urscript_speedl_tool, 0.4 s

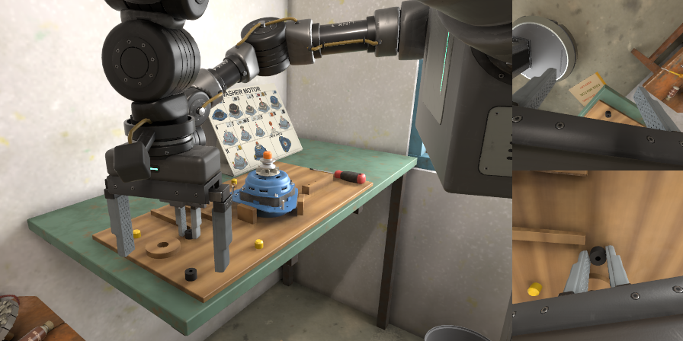R -154 402 771, 0 100 0, 93 0 -36, 24. L -98 225 383, 0 100 0, -96 0 28, 110. Base. Camera 430, 0 32 95, 100 1 0

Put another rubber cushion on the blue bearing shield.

speedl(in_tool([0.000, 0.000, 0.001, 0.00, 0.00, 0.00]), a=5) # right
rq_move(225) # right
speedl(in_tool([0.000, 0.000, 0.000, 0.00, 0.00, 0.00]), a=5) # left
rq_move(0) # left
set_base([0.000, 0.000, 0.000])
